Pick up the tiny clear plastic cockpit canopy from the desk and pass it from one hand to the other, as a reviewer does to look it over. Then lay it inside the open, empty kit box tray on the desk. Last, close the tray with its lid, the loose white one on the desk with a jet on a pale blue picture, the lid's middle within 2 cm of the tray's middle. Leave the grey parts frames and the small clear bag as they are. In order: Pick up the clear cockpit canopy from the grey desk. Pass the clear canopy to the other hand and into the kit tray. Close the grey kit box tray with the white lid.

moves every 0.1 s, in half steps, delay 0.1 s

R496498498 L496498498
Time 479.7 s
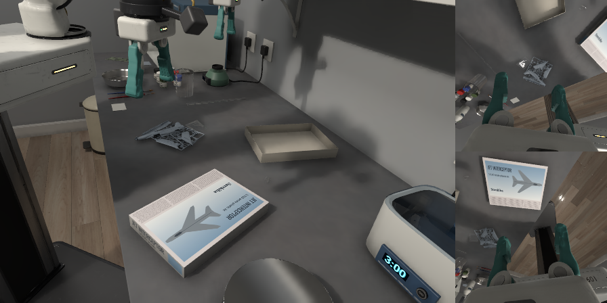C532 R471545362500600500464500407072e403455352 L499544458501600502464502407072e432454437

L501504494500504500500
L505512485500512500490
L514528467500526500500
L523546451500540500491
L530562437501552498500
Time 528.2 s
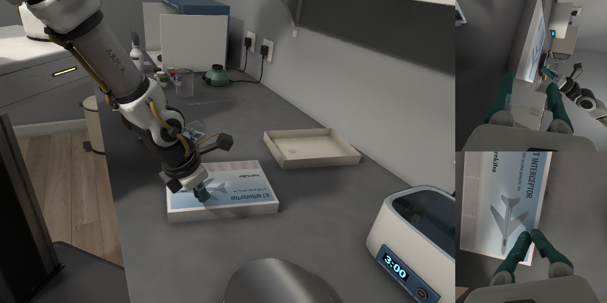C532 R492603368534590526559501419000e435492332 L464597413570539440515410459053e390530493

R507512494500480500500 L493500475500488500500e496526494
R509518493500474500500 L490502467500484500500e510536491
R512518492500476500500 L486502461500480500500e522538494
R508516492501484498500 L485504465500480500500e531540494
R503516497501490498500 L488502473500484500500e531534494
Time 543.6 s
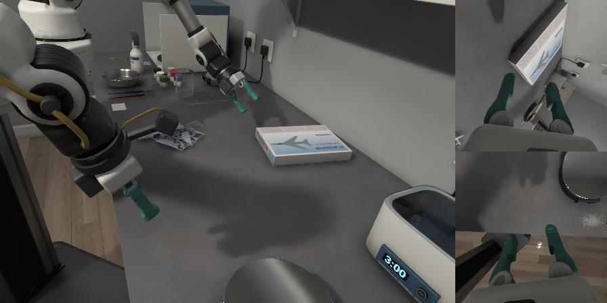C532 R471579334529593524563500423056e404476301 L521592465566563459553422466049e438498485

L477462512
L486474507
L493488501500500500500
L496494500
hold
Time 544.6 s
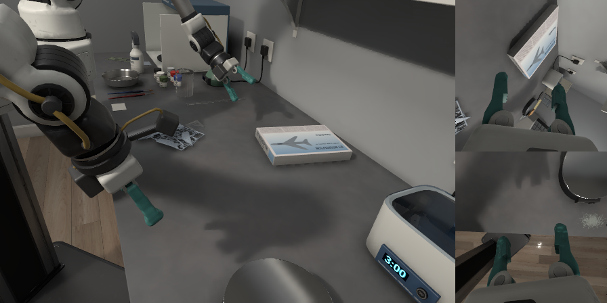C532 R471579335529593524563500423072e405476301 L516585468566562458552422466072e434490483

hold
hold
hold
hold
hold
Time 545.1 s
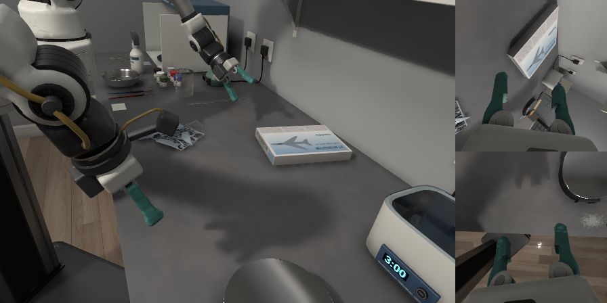C532 R471579335529593524563500423072e405476301 L516585468566562458552422466072e434490483

done
